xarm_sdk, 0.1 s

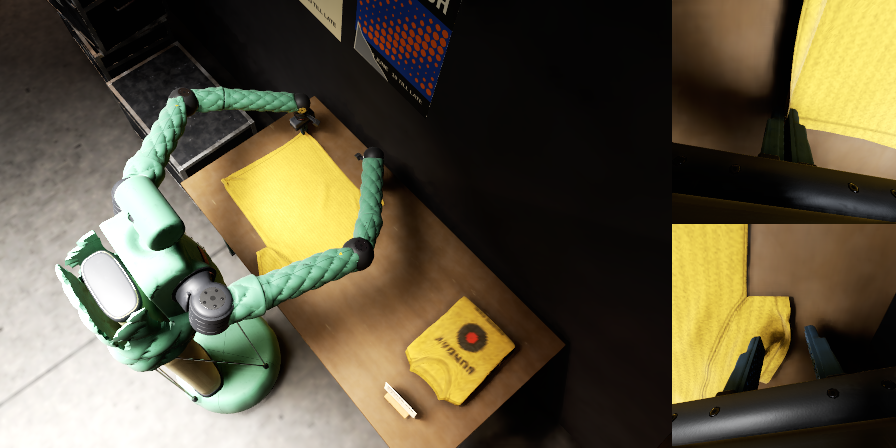R 952 4 50, 1 0 -100, 93 37 1, 45. L 895 432 30, 0 0 -100, -100 -4 0, 3. Base. Camera 95 -910 2184, 26 36 -90, 78 -62 -3
right.set_servo_cartesian([952.3, 3.8, 50.0, 179.6, 0.4, 111.8])
right.set_gripper_position(351)
left.set_servo_cartesian([895.0, 431.9, 29.9, 180.0, 0.1, -87.9])
left.set_gripper_position(26)
base.move(0.0, 0.0, 0.0)

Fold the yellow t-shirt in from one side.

right.set_servo_cartesian([948.5, -11.3, 74.3, 179.5, -0.1, 108.3])
left.set_servo_cartesian([894.9, 431.8, 30.2, 180.0, 0.2, -88.0])
left.set_gripper_position(12)
